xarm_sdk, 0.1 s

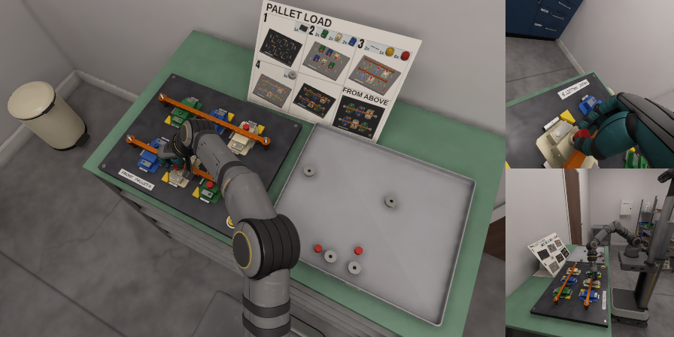R 393 446 78, 0 0 -100, -19 98 0, 11, tips 13 28 104, 21 50 105, 5 52 105. Base. Camera 162 25 869, 36 26 -90, 47 -88 -7
arm.set_servo_cartesian([392.6, 445.8, 78.2, -179.9, 0.0, -169.2])
arm.set_gripper_position(116)
arm.move_thumb(12.9, 27.6, 104.4)
arm.move_index(20.6, 50.0, 105.5)
arm.move_middle(4.9, 52.3, 104.7)
base.move(0.0, 0.0, 0.0)

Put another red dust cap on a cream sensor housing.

arm.set_servo_cartesian([391.8, 444.4, 76.4, -180.0, 0.0, -169.2])
arm.set_gripper_position(0)
arm.move_thumb(14.6, 40.3, 100.2)
arm.move_index(19.1, 43.7, 103.3)
arm.move_middle(5.3, 46.9, 102.5)
base.move(0.0, -0.2, 0.0)
